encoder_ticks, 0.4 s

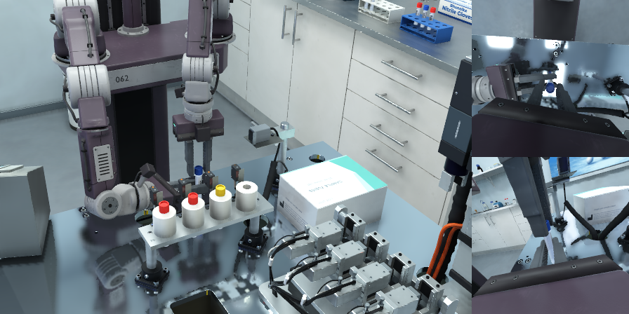R joints 13 97 64 68 85 18, 412 -21 46, -12 97 -20, 99 12 -1, 15. L joints -31 51 95 0 34 -158, 412 -26 99, 0 0 -100, 17 99 0, 29. Torso joints 730. Camera 1456 -546 840, -73 44 -52, 49 87 3
2193,3154,2778,2819,3014,2253,15,1691,2628,3132,2044,2433,250,29,730

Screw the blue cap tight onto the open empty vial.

2193,3154,2778,2818,3014,2252,0,1693,2624,3132,2049,2435,481,29,730
